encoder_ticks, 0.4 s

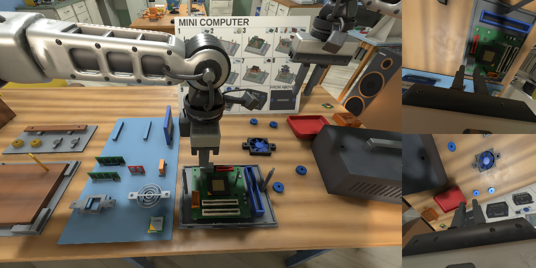R joints 107 53 -95 88 -80 100 -129, 480 -300 147, 0 0 -100, 27 96 0, 17. L joints 102 9 -97 101 -79 83 -4, 357 -37 66, 0 0 -100, -100 8 0, 20. Torso joints 379. Base. Head -6 45. Camera 121 -8 370, 71 -7 -70, -10 -100 0
3270,2650,971,3045,1140,3181,578,17,3206,2151,947,3198,1145,2994,2006,20,379,0,0,2048,1984,2555

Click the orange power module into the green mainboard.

3270,2650,971,3045,1140,3181,577,17,3220,2300,953,3282,1150,3018,1949,40,379,0,0,2048,1984,2555
